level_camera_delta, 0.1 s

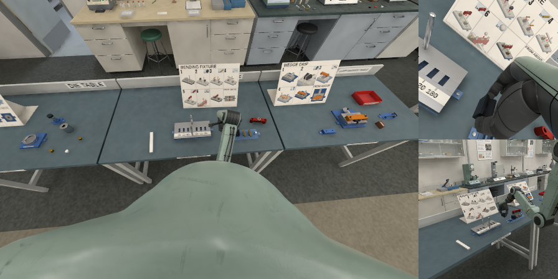R 74 738 522, 0 100 -1, -9 1 100, 20, tips 20 29 148, 20 82 150, 8 54 76, -14 52 68. Camera 834, 0 87 50, 100 0 0

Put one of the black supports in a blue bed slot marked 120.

R452501510500500500485t502519495i503481495m500500500r500500500
